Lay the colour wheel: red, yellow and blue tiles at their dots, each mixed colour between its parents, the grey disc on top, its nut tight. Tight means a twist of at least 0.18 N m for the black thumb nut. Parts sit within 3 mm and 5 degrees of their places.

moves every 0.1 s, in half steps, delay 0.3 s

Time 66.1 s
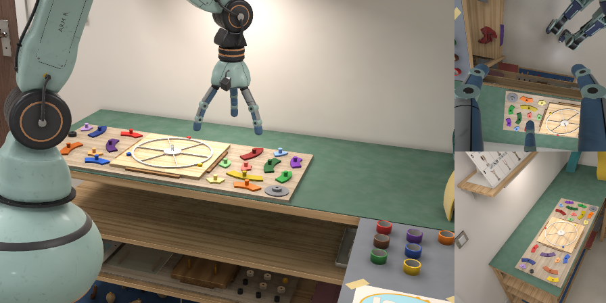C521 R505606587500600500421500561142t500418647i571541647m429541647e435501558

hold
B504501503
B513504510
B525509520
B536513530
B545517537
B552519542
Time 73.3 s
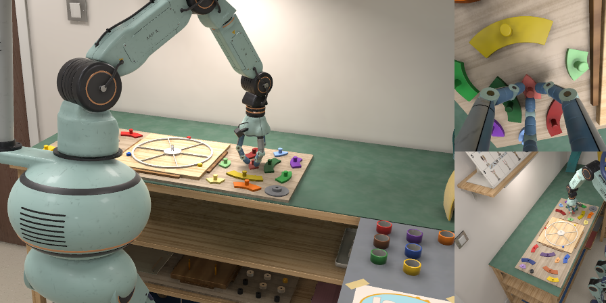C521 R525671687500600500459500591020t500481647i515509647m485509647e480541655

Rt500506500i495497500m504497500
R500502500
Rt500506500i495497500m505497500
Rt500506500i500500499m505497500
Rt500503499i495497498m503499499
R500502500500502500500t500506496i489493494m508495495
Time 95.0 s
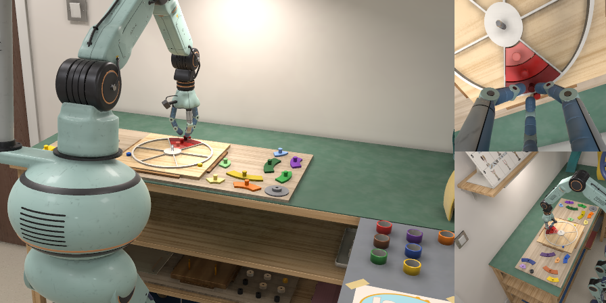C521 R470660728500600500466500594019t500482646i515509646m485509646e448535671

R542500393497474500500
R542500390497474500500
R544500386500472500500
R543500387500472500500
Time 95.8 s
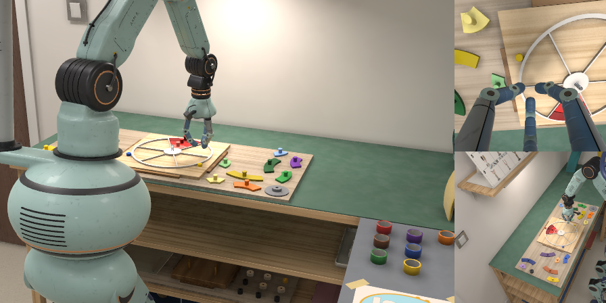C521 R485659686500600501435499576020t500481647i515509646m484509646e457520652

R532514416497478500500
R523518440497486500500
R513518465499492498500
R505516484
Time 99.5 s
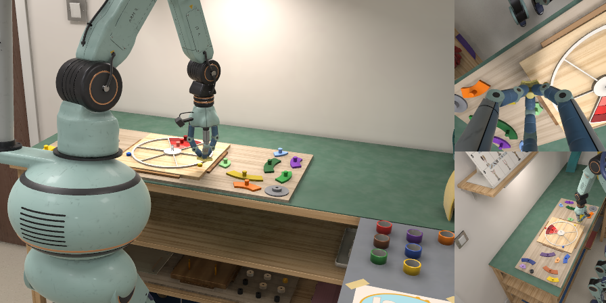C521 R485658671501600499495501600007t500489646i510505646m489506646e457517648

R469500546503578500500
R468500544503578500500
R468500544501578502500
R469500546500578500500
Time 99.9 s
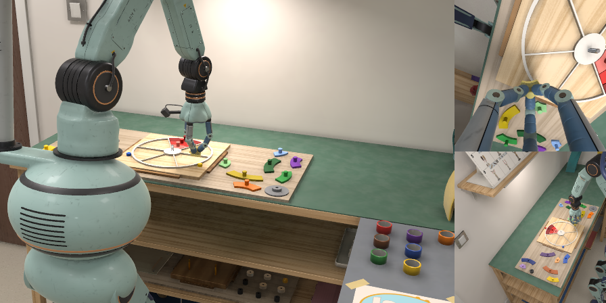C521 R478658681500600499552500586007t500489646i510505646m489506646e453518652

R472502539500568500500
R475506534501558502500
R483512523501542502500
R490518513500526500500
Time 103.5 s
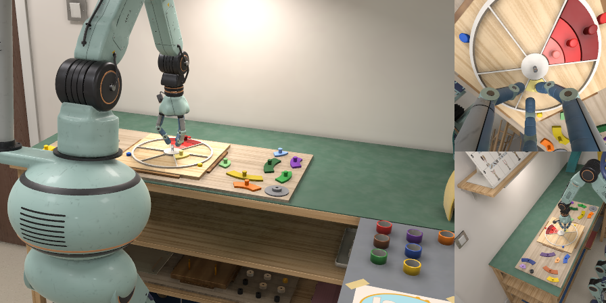C521 R457659697500600500600500506022t500481647i517509647m483510647e441519659

R374502515500518503500
R375502514500518503500
R372500514501518502500
R375500514501516502500
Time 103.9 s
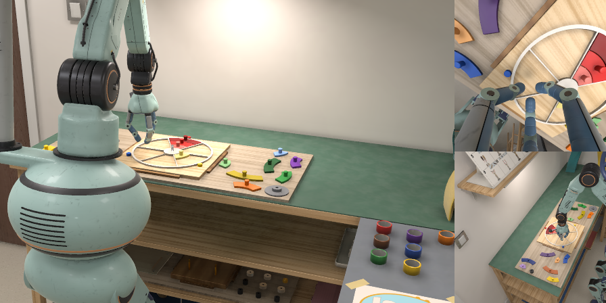C521 R431659701501600500600499494022t500481647i516509647m484510647e427519662

R376502516500518503500
R374502515500518503500
R372500517501518502500
R374502515501518502500
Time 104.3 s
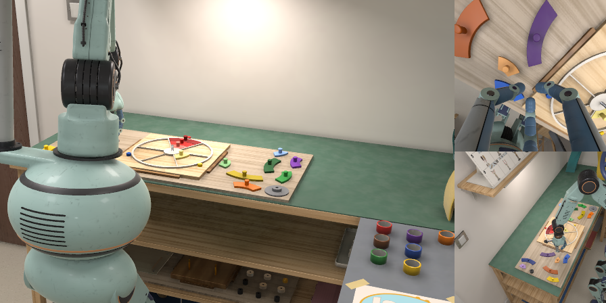C521 R403659704501600500598499481022t500481647i516509647m484510647e413521664

R376504516500516503500
R385510514500514503500
R403514511500514500500
R435518507500510500500
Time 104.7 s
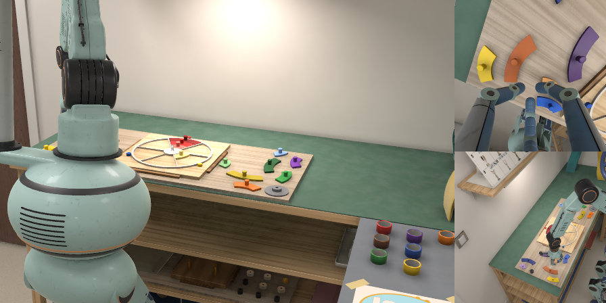C521 R375659708501600500595499467022t500481647i516509647m484510647e398526666

R462520503501506502500
R484514502
R496508501
hold
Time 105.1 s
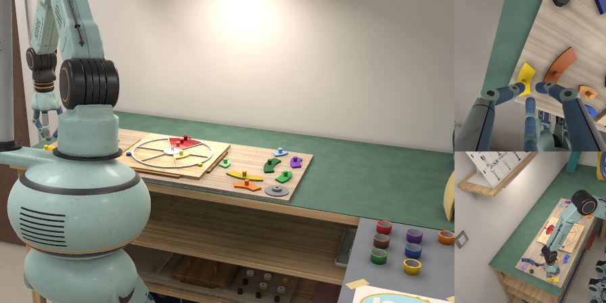C521 R357663711501600500591499459022t500481647i516509647m484510647e389533668

hold
hold
R500504493
R499506488
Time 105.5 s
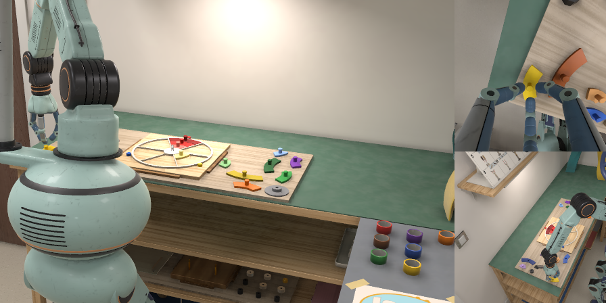C521 R356664711500600500591500459022t500481647i516509647m484510647e388533668

R500512493
R499516498
R500520500
R500522500
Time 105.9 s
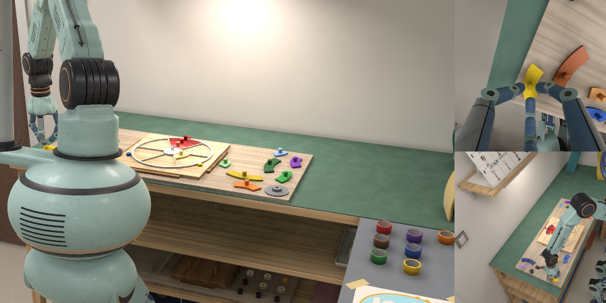C521 R355666709500600500591500459022t500481647i516509647m484510647e388534668

R500520500
R500514500
R500506500
hold
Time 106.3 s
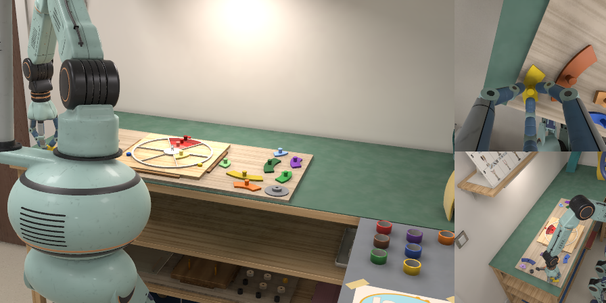C521 R355671709500600500591500459022t500481647i516509647m484510647e387537670

Rm500499500
hold
Rt500505500i495498500m504497500
hold
R500502500t500505500i495497500m505498500
Rt500505500i495497500m505497500
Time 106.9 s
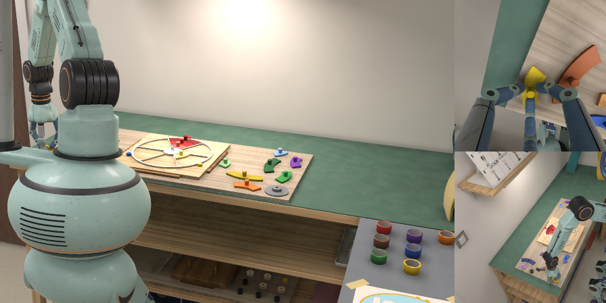C521 R355671709500600500591500459020t500483647i516509647m484509647e386537670

Rt500505500i497498500m505497500
Rt500502499i498499499m502499499
R499502498t500506496i492495495m507496495
R500490500t500510494i487492492m512493492
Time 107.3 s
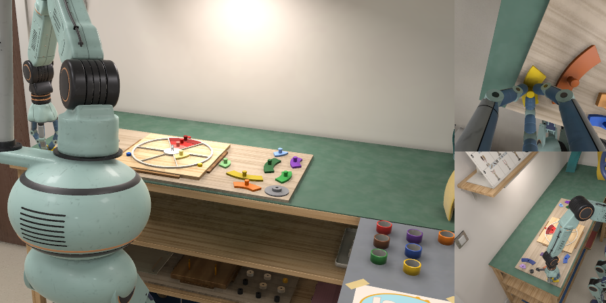C521 R355671709500600500591500459010t500487648i512507648m489506648e386537670

R503474500498498501500t500512493i484490490m515491490
R513460498498492501500
R528454494500484500500t500511494i485491491
R554456492500468500500m514492492
R582466488500454500500
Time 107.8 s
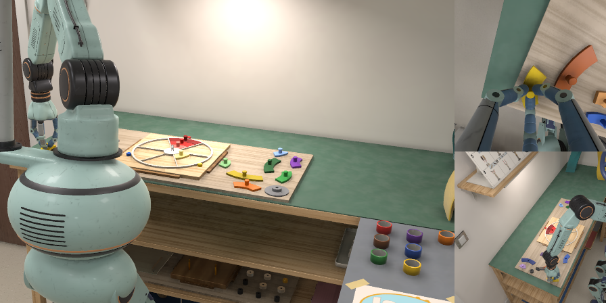C521 R356667709500600500592500460007t500488646i510506646m490506646e389533668

R602482486500442500500
R614494484499434498500
R615500483499432498500
R618500483500430500500
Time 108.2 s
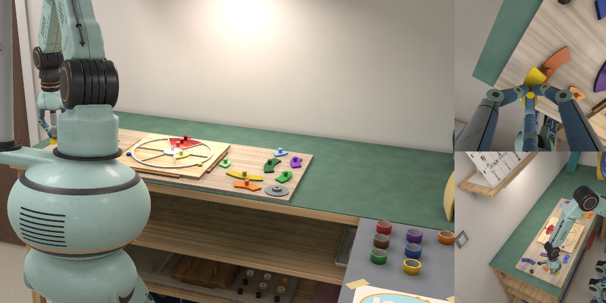C521 R370659707499600500599501487007t500488646i510506646m490505646e399524664

R618500483500430500500
R617500482500430497500
R618500483500430497500
R618500483499430498500
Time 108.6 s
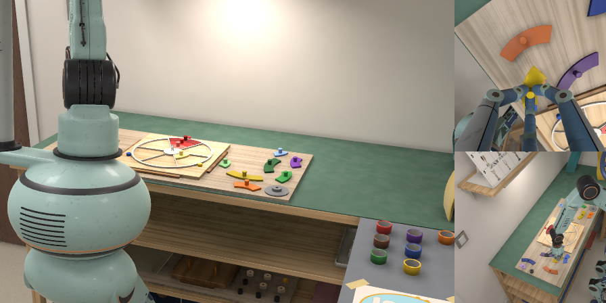C521 R399658702499600500590501544007t500488646i510506646m490505646e413520662

R620500482499430498500
R617500482499432498500
R618500483500430497500
R620500482500430497500
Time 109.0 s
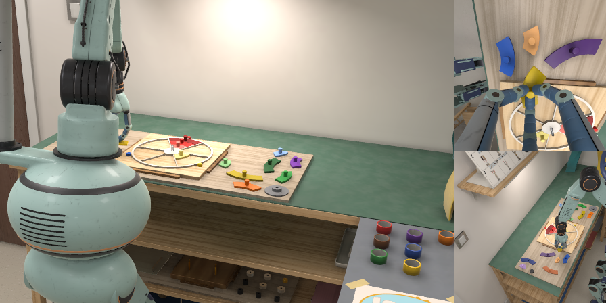C521 R425658698499600500555501583007t500488646i510506646m490505646e426517660

R621500481499428498500
R615502483499432498500i486491491m515493492
R605504486499438498500
R592506488499446498500
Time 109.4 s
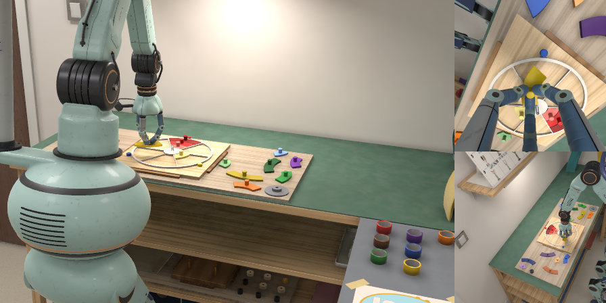C521 R448658694500600500512500599007t500488646i510506646m490505646e440517657

R564512492502462499500
R541518494502476499500
R518520497499490498500
R504522499
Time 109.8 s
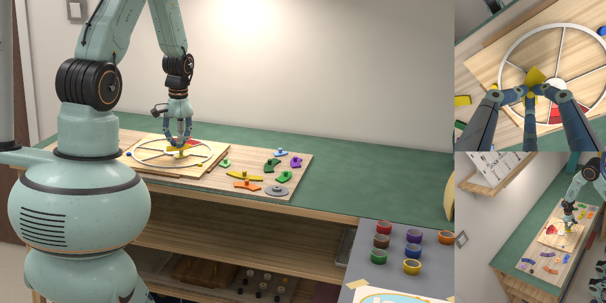C521 R470659690499600500469500595007t500488646i510506646m490505646e450520656

R498518501
R498514501
R500508500
hold
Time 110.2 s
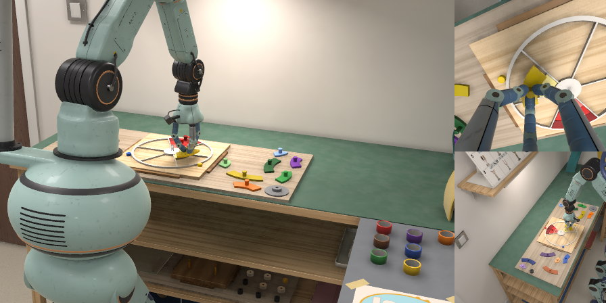C521 R473664690500600500462500592007t500488646i510506646m490505646e453523658

hold
R500504500502496499500
R501508502
R501510502500498500500
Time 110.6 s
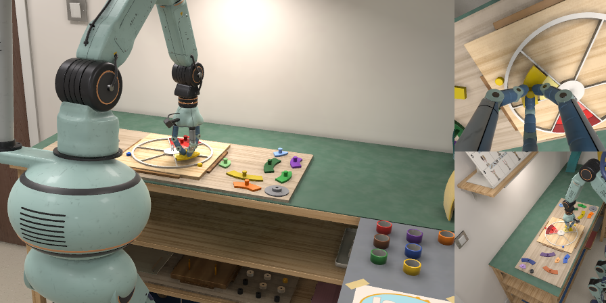C521 R473665690500600500462500593007t500488646i510506646m490505646e453524659

R500510500
R498510501
R495506504
hold
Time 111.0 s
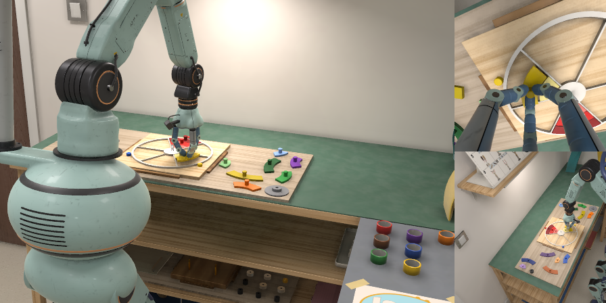C521 R473667690500600500460500592007t500488646i510506646m490505646e453525660

R498502501
hold
hold
R500504500t500506497i493495496m508497496
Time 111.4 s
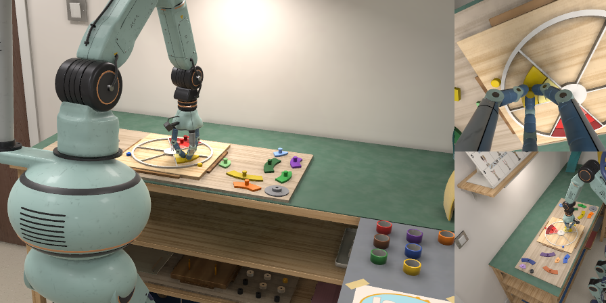C521 R473668690500600500460500592008t500487646i511506646m490505646e453526661

Rt500499500i499500500m501500500
Rt500498500i502501500m498501500
Rt500496500i504502500m496502500
Rt500496500i504502500m496502500
R500502500
R500486500t500496501i503502501m497502501
R502468499t500496501i503502501m497502501
R511458494500508500500t500499500
R525456486500518500500
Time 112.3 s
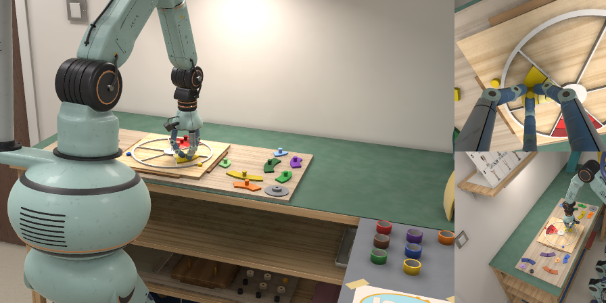C521 R473668690500600500460500592015t500484646i514508646m487507646e453525660

R548472474500534500500m499501500
R568492461498550501500
R585500453498564501500
R597500446500574500500
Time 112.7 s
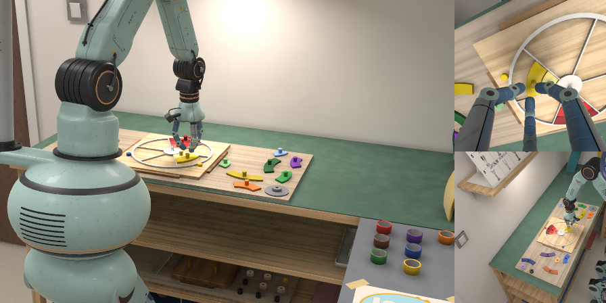C521 R479659687500600500474500597020t500482646i516509646m484509647e453520654

R601502444499574498500
R599504445499572498500
R590510450499566498500
R577514456499558498500
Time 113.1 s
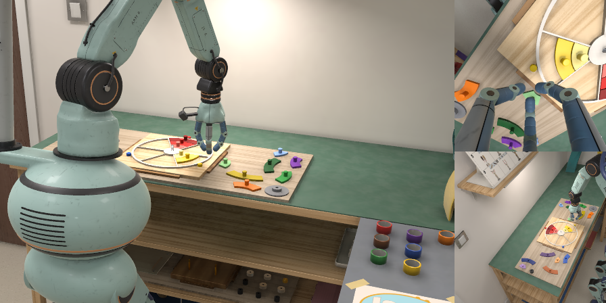C521 R496659677499600500520500598021t500482646i516509647m484509646e464522648

R556516468499542498500
R531518481500524497500
R514516492
R504508499500502500500
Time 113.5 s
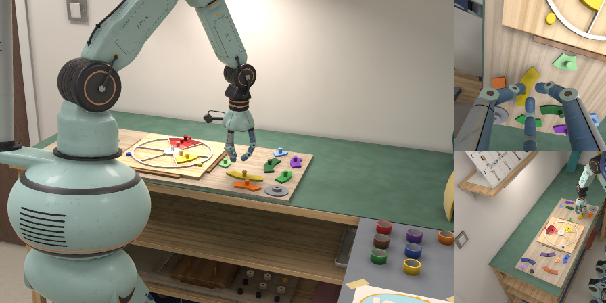C521 R515661666499600500563501578021t500482646i516509647m484509646e474526644

hold
hold
hold
R499512496
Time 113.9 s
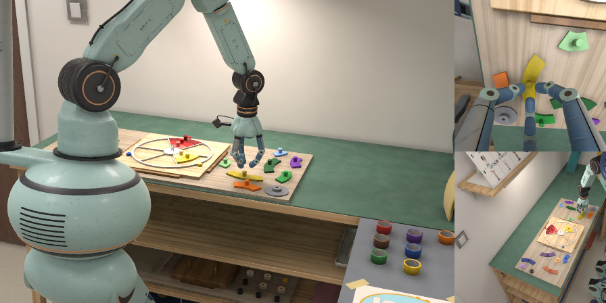C521 R518664665500600500568500573021t500482646i516509647m484509646e476528644

R498522494
R499526496
R500524500
R500520500
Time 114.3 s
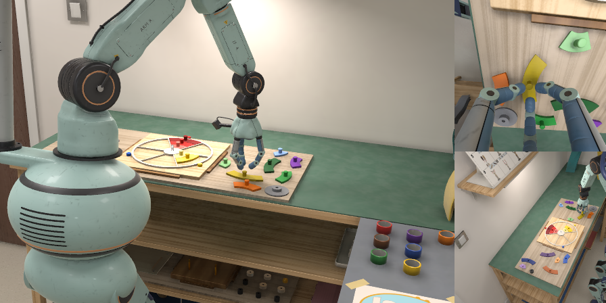C521 R517667664500600500568500573021t500482646i516509647m484509646e477529644

R500512500
R500506500
hold
hold
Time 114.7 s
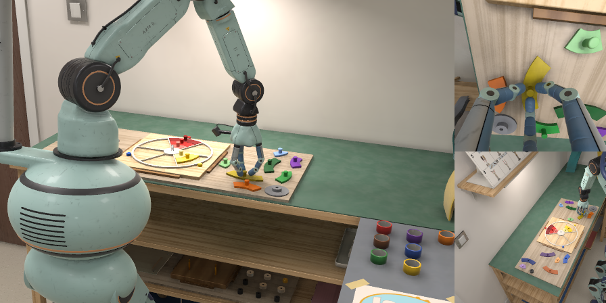C521 R517670664500600500568500573021t500482646i516509647m484509646e479532646

R500502500t500504500i496498500m504498500
hold
Rt500504501i496498500m504498500
Rt500504501i496498500m504498500
Rt500505500i496498500m504498500
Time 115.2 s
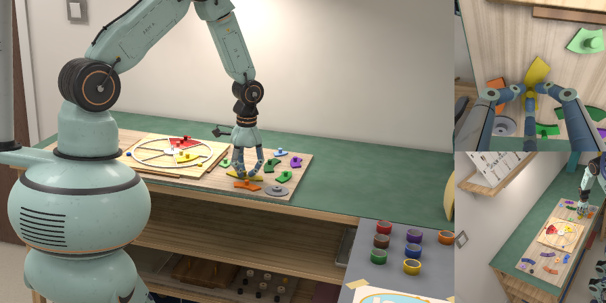C521 R517671664500600500568500573015t500485646i514508647m486508647e479532646

R500500500t500500499i499500500m505497500
R501488502t500505498i494496497m505497497
R498474501t500510495i488493493m511494493
R491460504500492500500t500514493i484491490m514492490
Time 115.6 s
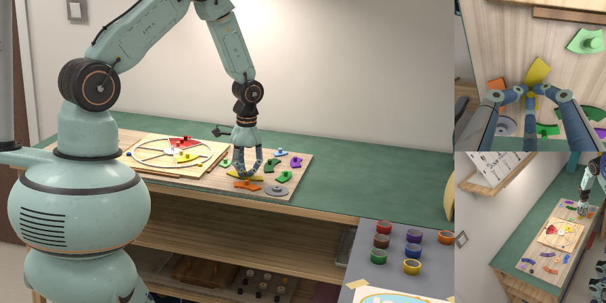C521 R517670664500600500568500573011t500486647i512507648m489506648e479532646

R480454510500482500500
R458456521500466500500t500511494
R440468530500450500500i486491491
R426482538500438500500
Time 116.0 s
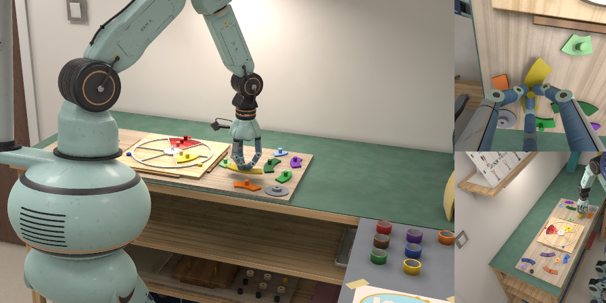C521 R514662666500600500560500580007t500489646i510507646m490506646e474526644

R415494544500430500500
R410500543498426501500
R413500544500426500500
R419502539501432502500
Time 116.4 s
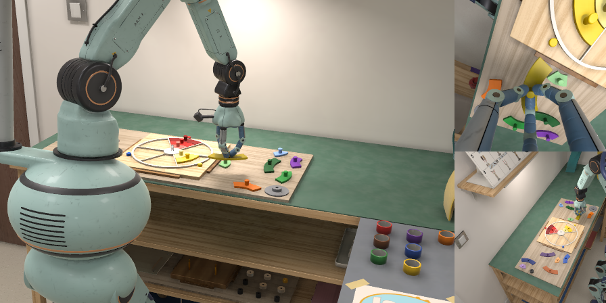C521 R499658673500600500523500597007t500489646i510506646m490505646e464521647

R433506533500444503500
R453512523500462500500
R471518515500476500500
R488522507501490502500
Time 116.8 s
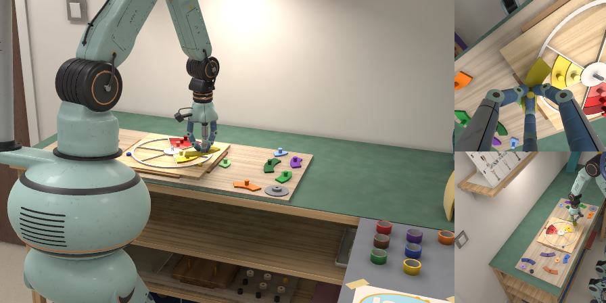C521 R482659682500600500472500596007t500489646i510506646m490505646e455519652

R497524502
R500518500
R502512499500500500500
R502508499
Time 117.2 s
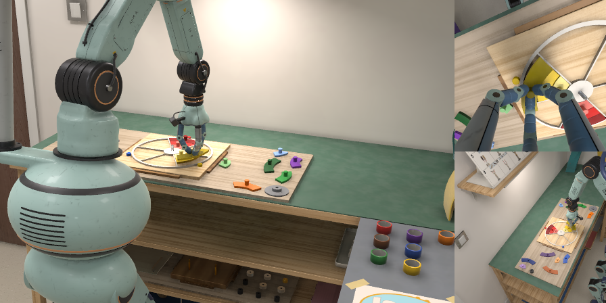C521 R478663684500600500462500592007t500489646i510506646m490505646e455522655

R500502500
Ri486490491m514493491
hold
R500500500500498500500
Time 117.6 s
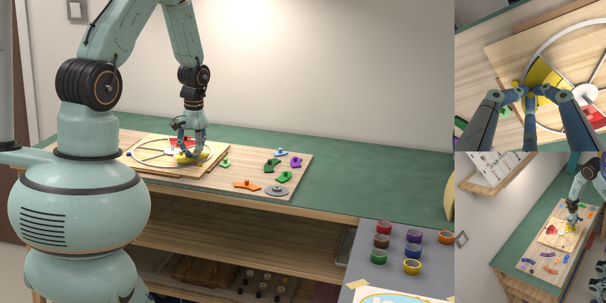C521 R478665684500600500462500592007t500489646i510506646m490505646e456523656

R500504500500494500500
R500508500500492500500
R500510500
R501512502500498500500
R500510500
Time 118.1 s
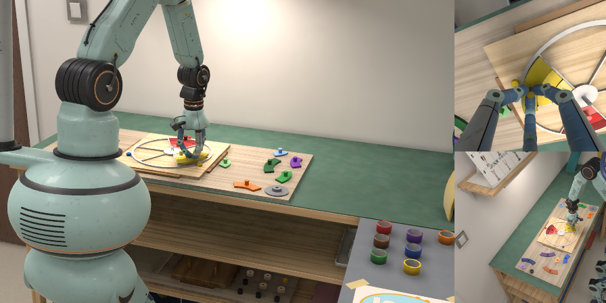C521 R478666684500600500458500591007t500489646i510506646m490505646e456524657

R500506500
hold
hold
R500502500t500508496i490492494m511495494
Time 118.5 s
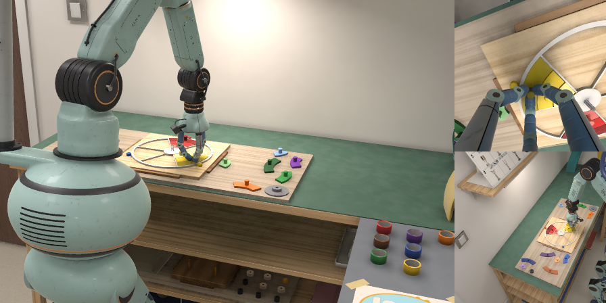C521 R478668684500600500457500590007t500489646i510506646m490506646e457525658

R500504500t500503499i496497498m504498498
Rt500499500i501501500m499500500
Rt500497500i503502500m497502500
Rt500494500i504502500m496502500
R500500500t500495500i504502500m496502500
R500484500
R503468500t500498500
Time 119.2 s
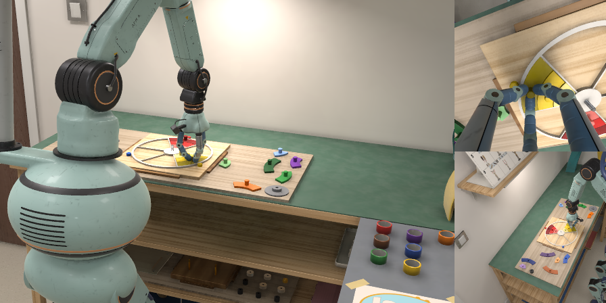C521 R478668684500600500457500590012t500487646i512507646m488507646e457525658

R511456504m499501500
R523456510
R548472521500498500500t500499501
R571492531500496500500
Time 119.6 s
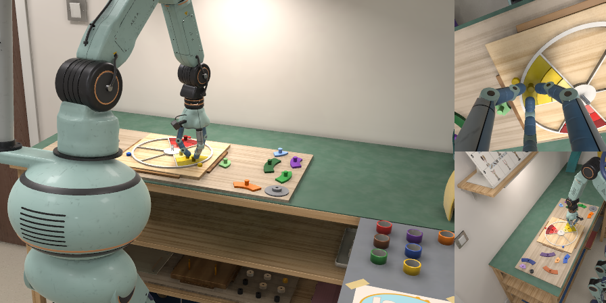C521 R480661685500600500457500591019t500482646i515509646m485509646e455521655

R590502540500494500500m499500501
R601502547500494500500
R605500549500494500500
R605500546500494500500
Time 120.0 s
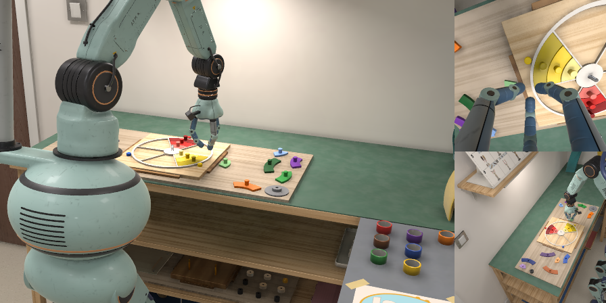C521 R497659692500600500454500589021t500481647i515509646m484509647e460524655

R604502544502494499500
R603504543500494497500
R605504543500496497500
R602506546502496499500
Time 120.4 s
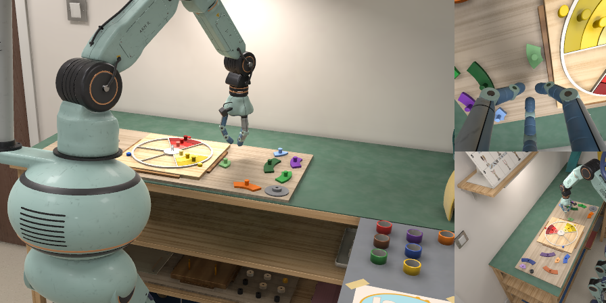C521 R520659702499600500450500587021t500481647i515509646m484509647e472536658

R590510542502494499500
R578514536
R558518527502498499500
R533518517502498499500
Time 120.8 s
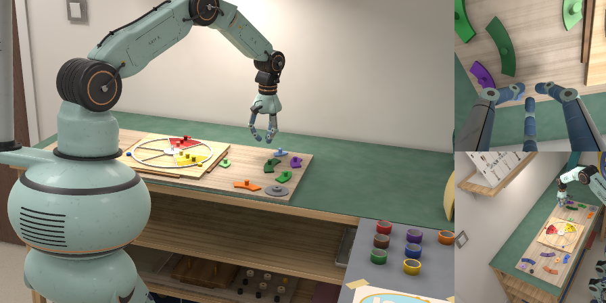C521 R539660710499600499447500585021t500481647i515509646m484509647e483555661

R516514508
R504508502
R500504500
hold
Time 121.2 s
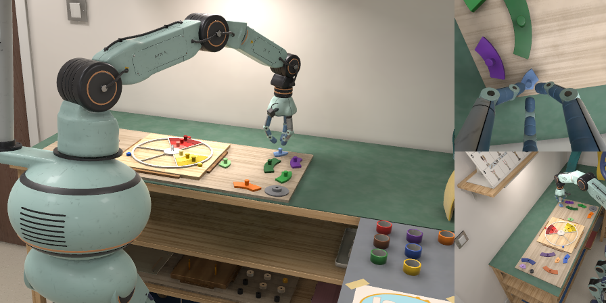C521 R548663714499600499446500584021t500481647i515509646m484509647e487568662

hold
R500510497
R501522494
R500526497
R500524500
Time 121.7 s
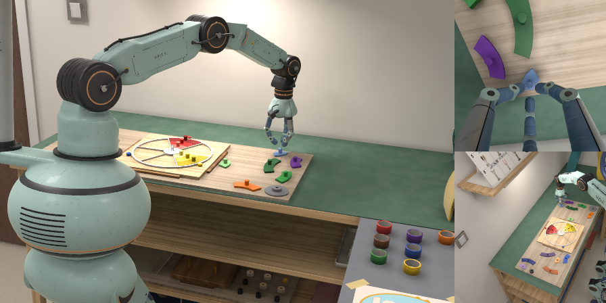C521 R548664714500600500446500584021t500481647i515509646m484509647e487569662

R500520500
R500514500
R500506500
hold
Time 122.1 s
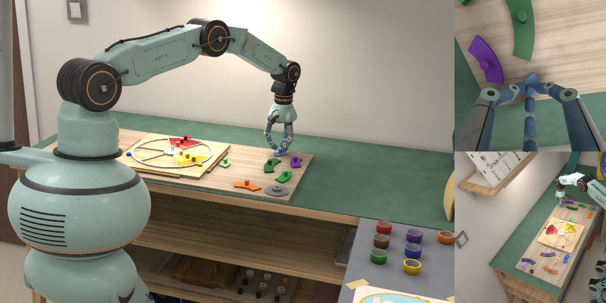C521 R548670713500600500446500584021t500481647i515509646m484509647e488572662

hold
Rt500506500i497498501m505498500
R502502499
Rt500506499i496498500m505497499
Rt500506500i495497500m505497500
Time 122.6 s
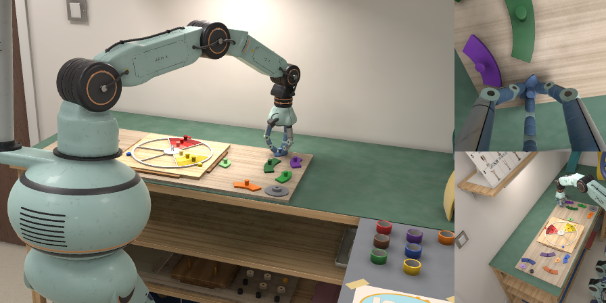C521 R548671713500600500446500584019t500483647i515509646m484509647e488572662

R500502500t500501500i495497500m505497500
R500500500t500503498i496497498m504498498
R500490500t500507495i491494493m509495493
R498476501t500512493i486492490m514492490
